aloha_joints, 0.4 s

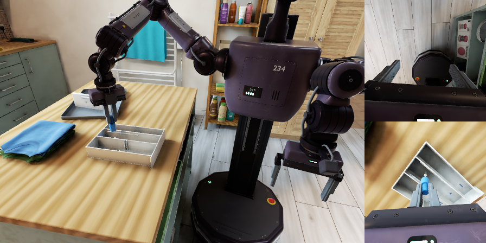R joints 3 130 -18 109 -62 33 52, 365 -498 118, 0 0 -100, -84 54 0, 12. L joints 114 38 -103 115 -84 18 165, 423 132 94, 0 0 -100, 0 -100 0, 110. Torso joints 559. Base. Camera 889 -11 500, -81 -32 -50, -38 92 3
[1.994, 0.664, -1.802, 2.002, -1.464, 0.313, 2.887, 1.00, 0.056, 2.277, -0.319, 1.902, -1.084, 0.582, 0.916, 0.11, 0.559, 0.000, 0.000, 0.000]

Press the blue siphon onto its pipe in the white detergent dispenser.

[1.994, 0.664, -1.803, 2.001, -1.464, 0.313, 2.886, 1.00, 0.050, 2.266, -0.326, 1.901, -1.078, 0.570, 0.914, 0.00, 0.559, 0.000, 0.000, 0.000]
